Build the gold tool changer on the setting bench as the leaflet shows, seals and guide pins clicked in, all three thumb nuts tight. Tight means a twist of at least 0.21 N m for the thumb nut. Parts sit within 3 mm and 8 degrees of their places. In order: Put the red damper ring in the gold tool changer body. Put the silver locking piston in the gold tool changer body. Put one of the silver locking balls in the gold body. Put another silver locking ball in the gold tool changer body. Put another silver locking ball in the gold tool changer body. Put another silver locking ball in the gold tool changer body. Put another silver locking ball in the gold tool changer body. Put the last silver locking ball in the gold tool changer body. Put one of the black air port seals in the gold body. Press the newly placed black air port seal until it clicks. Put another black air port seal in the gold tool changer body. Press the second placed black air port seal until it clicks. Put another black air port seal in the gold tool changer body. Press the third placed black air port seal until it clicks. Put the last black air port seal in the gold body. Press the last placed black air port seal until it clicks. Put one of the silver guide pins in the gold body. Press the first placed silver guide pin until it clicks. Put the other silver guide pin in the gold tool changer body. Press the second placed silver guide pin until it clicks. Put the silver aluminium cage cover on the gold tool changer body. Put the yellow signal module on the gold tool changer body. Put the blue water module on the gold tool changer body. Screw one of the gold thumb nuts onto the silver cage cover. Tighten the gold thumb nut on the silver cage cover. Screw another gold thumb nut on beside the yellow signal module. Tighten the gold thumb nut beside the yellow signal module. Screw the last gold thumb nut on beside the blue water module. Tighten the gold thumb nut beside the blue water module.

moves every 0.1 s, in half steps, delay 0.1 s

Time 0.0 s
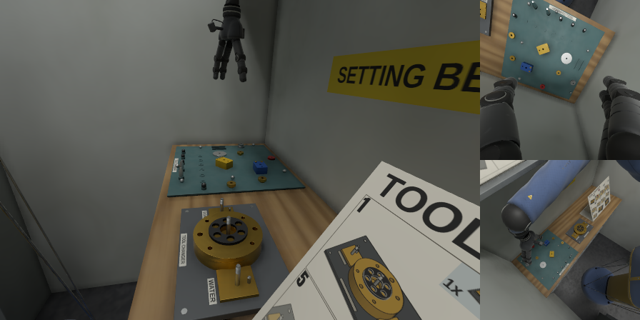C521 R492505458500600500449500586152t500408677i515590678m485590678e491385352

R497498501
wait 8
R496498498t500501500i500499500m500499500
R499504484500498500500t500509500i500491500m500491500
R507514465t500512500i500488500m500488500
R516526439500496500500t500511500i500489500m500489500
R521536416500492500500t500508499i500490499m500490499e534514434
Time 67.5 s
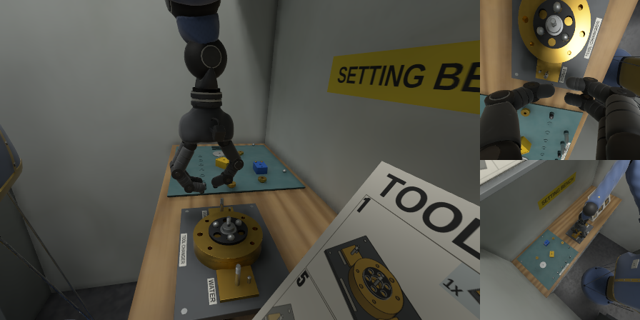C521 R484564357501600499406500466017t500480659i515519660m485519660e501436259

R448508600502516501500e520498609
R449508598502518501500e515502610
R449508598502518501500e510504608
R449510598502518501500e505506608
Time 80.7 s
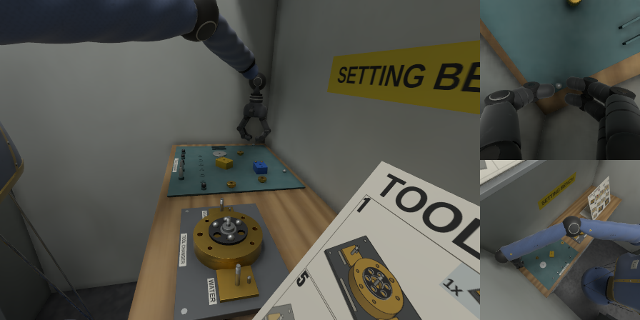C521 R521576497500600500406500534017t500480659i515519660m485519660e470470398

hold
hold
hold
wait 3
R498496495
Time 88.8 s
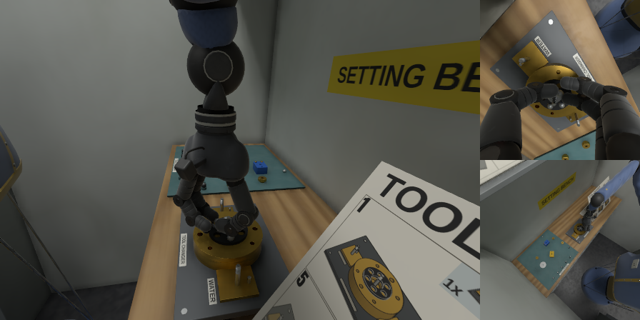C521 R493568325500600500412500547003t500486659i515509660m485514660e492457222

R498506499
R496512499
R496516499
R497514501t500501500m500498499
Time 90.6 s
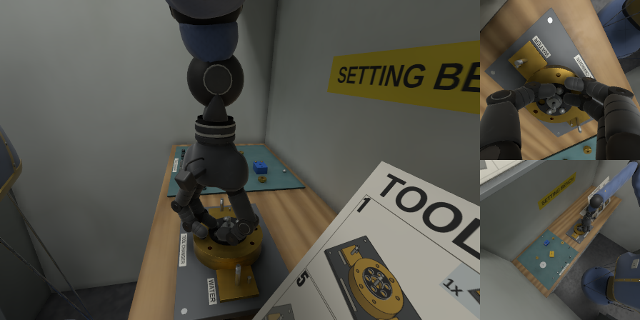C521 R493571325500600500412500547013t500482659i515516660m485517660e493458222

R529452560501512498500t500498500e516460544
R542468582503518499500e526468567
R547490592503520497500e534480576
R550502595503520497500e536488581
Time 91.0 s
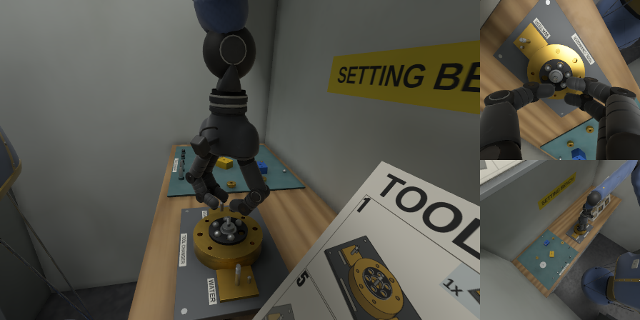C521 R499562337501600501416500554017t500480658i515519660m485519660e496451232

R550506595505520498500e532492580
R549506593505520498500
R550506595506520496500
R550508595506522496500
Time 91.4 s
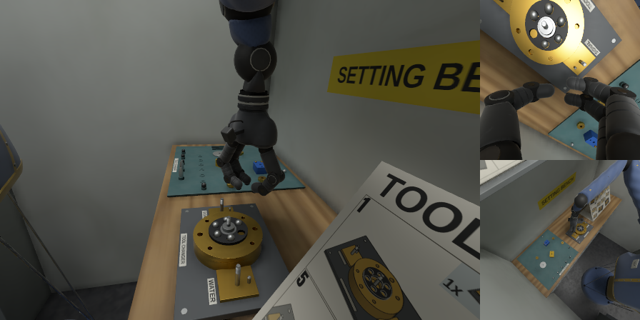C521 R510564357502600502425500566017t500479659i515519660m485519660e503447251

R550508595506522496500e524506581
R552506596506520496500e520504584
R550508595506520496500e519512582
R550508595506520496500e517516581
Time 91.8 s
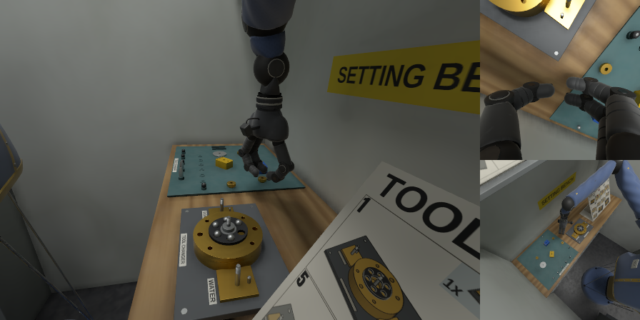C521 R522566378504600505436499577017t500479659i515519660m485519660e509448271

R549508593505520498500e515518580
R551506593505520498500e513520579
R551508593506520496500e510522583
R548508590506520496500e507524579
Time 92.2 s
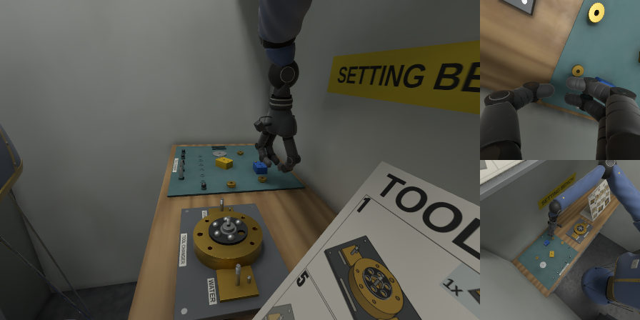C521 R533568399506600507449497586017t500479659i515519660m485519660e512450291

R547510587506520496500e506528577
R539514574506516496500e504528565
R532520559505512498500e503528555
R521522535503508497500
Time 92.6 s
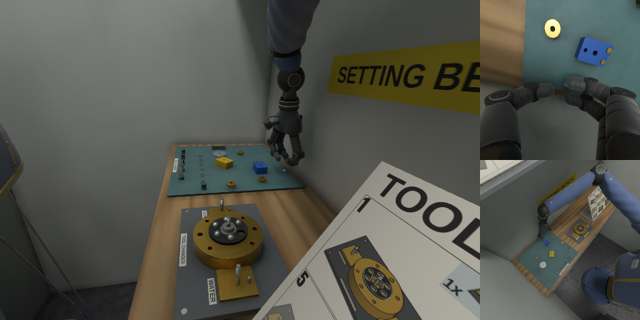C521 R543571418508599509461495592017t500479659i515519660m485519660e512455308

R512520519503506497500
R504514508
R499506502
R497502501
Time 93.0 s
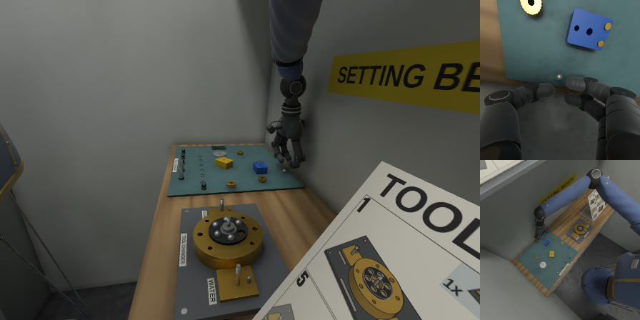C521 R547576424509599510465494594017t500479659i515519660m485519660e513458314

hold
hold
hold
hold
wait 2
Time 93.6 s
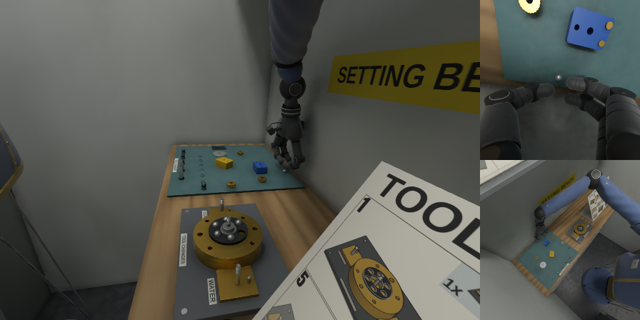C521 R547576424510599511465493594017t500479659i515519660m485519660e513459313

R496496499
hold
R498496499
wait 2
R497510501
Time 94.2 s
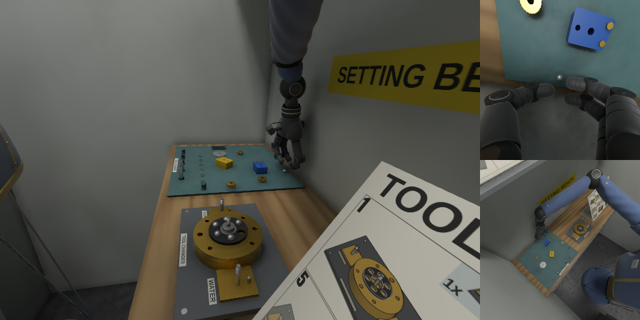C521 R547576424510599511465493594017t500479659i515519660m485519660e513459313

R496520501
R496526501
R497524501
R497520501
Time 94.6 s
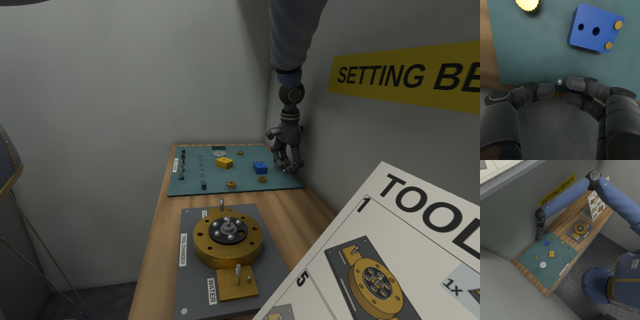C521 R547581424509599510465493594017t500479659i515519660m485519660e513461314

R497514501
hold
hold
Rt500504500i500496500m500496500
Rt500505500m500495500
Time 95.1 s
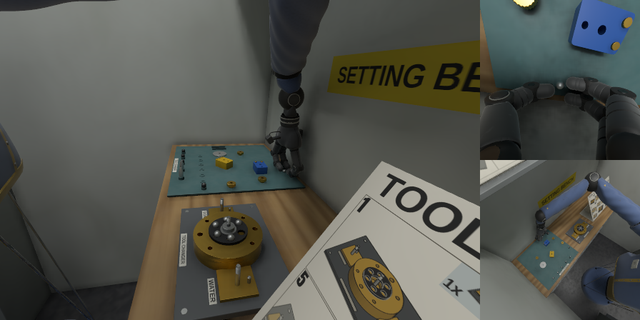C521 R547584424510599510465493594017t500480658i515519659m485519660e514463314

hold
Rt500503501i500496501m500495500
Rt500503501i500496501m500495500
R496500499t500498501i500500501m500495500
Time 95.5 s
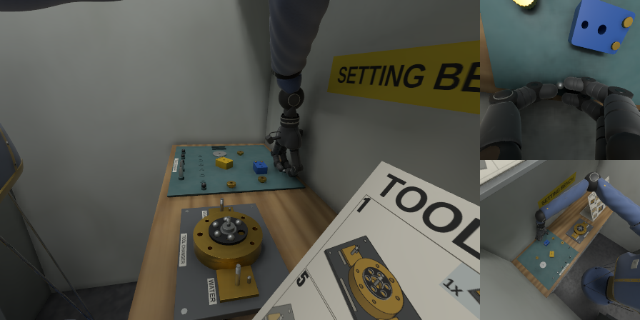C521 R547584424509599510465493594007t500485658i515515659m485514660e514463314

Ri500502501m500495500
Rt500500499i500499500m500500499
Rt500502499m500501499
hold
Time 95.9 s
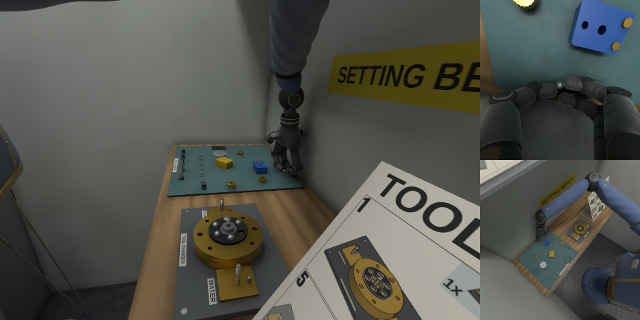C521 R547584424509599511465493594005t500484658i515514659m485508660e514463314

Rt500502500
hold
hold
R496488499
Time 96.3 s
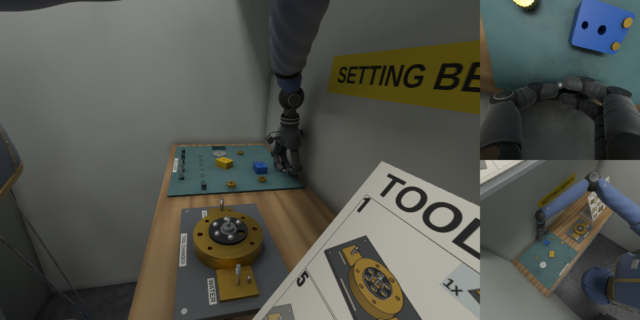C521 R547584424509599511465493594004t500486658i515514659m485510659e514463314

R494476493500502500500
R484464469499510502500i500498499m500499500e498480470
R471458440499518504500e500478442
R460462417499524504500i500497499e502486420
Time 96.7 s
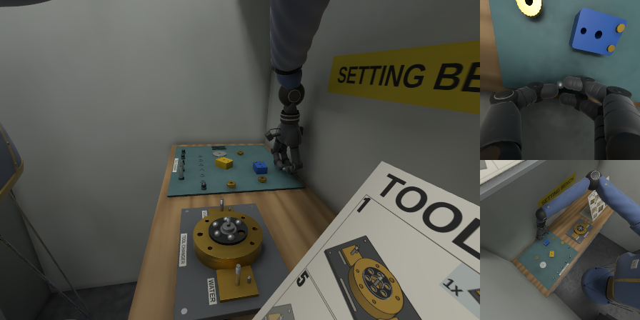C521 R546580421509599510469493595004t500486658i515515660m485510659e514461310

R456472405498528506500e502494413
R455480401497530508500e499498408
R455482401497532508500e496500405
R454482398497532508500e493502408
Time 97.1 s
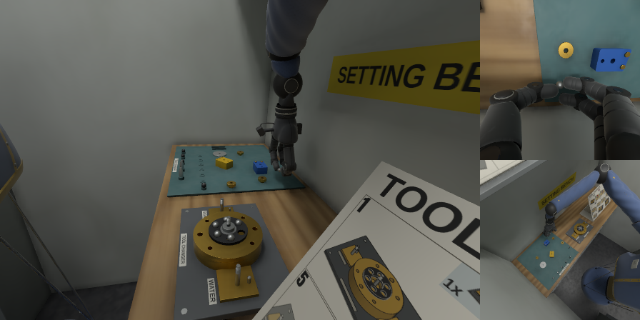C521 R537574401508599508488493599003t500486658i515514660m485509659e514457291

R454480400498532506500e488496410
R454482400498530506500e479474413
R454482398497530508500e474472414
R455480401495532507500e477492413
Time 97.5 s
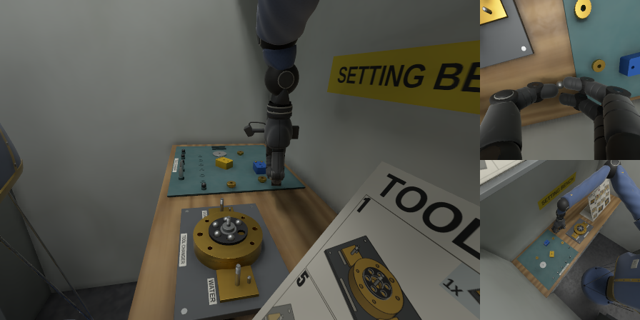C521 R528570378506600506513493599003t500486658i515514660m485509659e511454269

R454482398495532507500e476508408
R454482400496530505500e474510409
R454482400496530505500e470512408
R455484401496532505500e467518409
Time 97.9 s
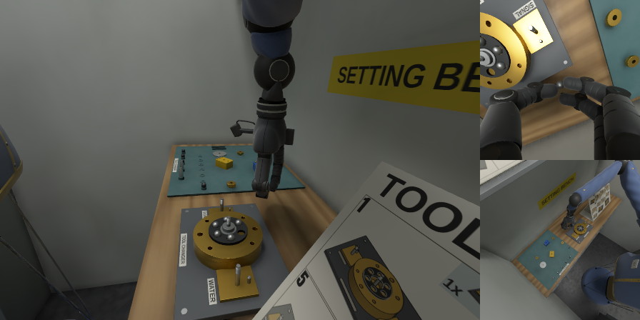C521 R518567356504600504535495593003t500486658i515514660m485509659e505454249

R458488406496530505500e463512414
R462492418496526505500e462494431
R468500435496520505500e469496446
R478508456495514502500e483508464
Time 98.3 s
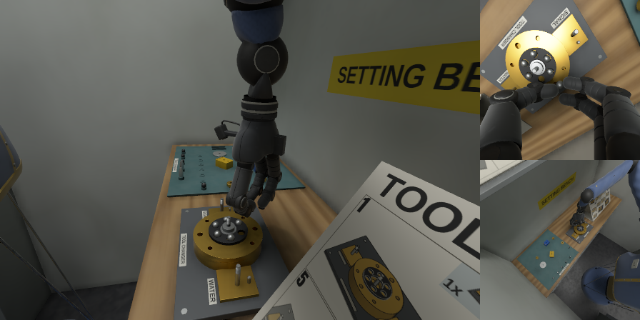C521 R510564336502600502555497583003t500486658i515514660m485509659e497455230

R486514474497508503500e492514480
R492512486497504501500
R497506497
R497500501
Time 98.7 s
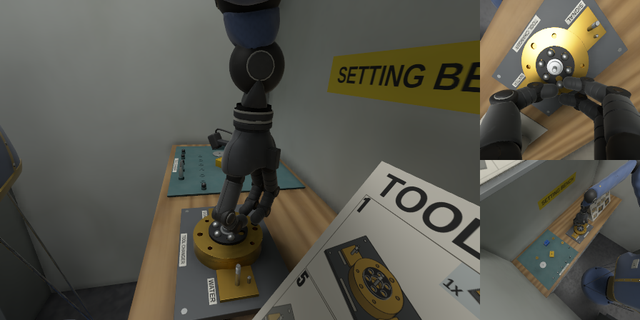C521 R507567328500600500561500579003t500486658i515514660m485509659e494456225

hold
hold
hold
R497498501
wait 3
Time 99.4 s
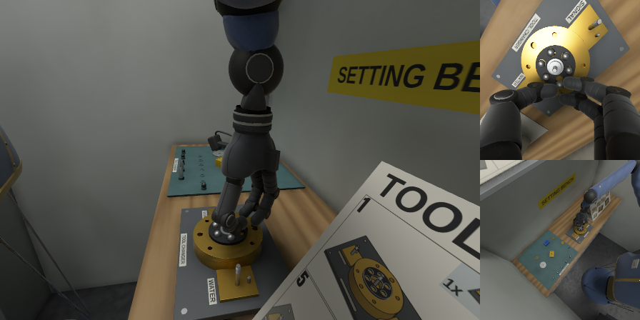C521 R507568328501600500561500579003t500486658i515514660m485509659e494456225

hold
R496504499
R496512499
R496518499
R497518501t500501500
R497510501t500501500i500499500
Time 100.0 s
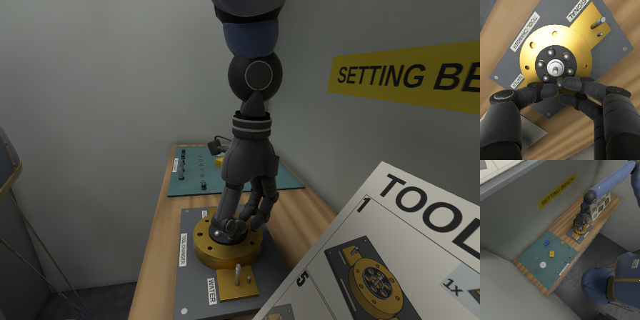C521 R507571328501600500561500579003t500486658i515514660m485509659e495457225

Rt500499500i500501500m500501500
Rt500498500i500502500m500503500
Rt500496500i500503500m500504500
hold
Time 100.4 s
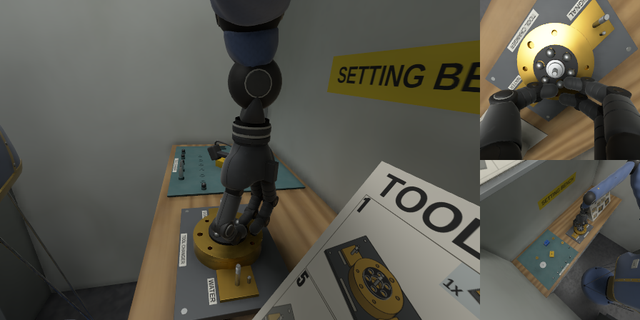C521 R507572328501600500561500579005t500485659i515515660m485510659e495458225

Rt500499500i500501500m500505501
hold
hold
hold
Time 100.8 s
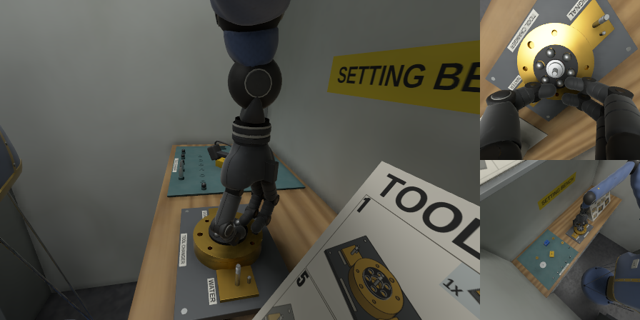C521 R507572328501600500561500579011t500482659i515517660m485515660e495458225

R497482501
R493466506500498500500t500498500i500502500m500503500
R482452532500490500500
R472450560500480500500t500498500m500502500e514458550
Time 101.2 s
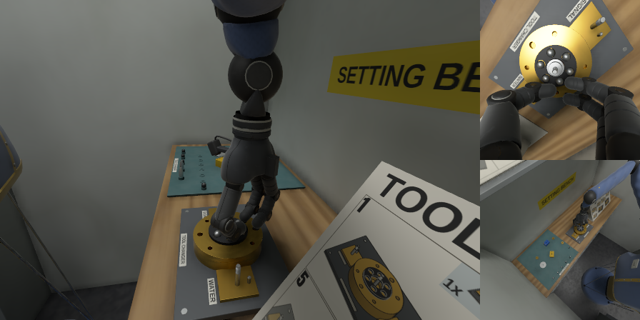C521 R506569329501600500561500579012t500482659i515517660m485516660e495457225

R463466584500472500500e523452577
R456486597500466500500
R453500598499464502500
R455504599499464502500e532480603
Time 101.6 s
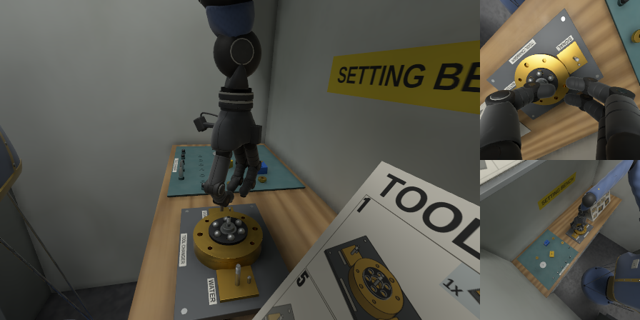C521 R499562345501600500544500590016t500481659i515519660m485518660e500447242

R456504597502466501500e525484605
R453504600502466501500e524488604
R453504600502466501500e519490605
R455504599502466501500e513490603
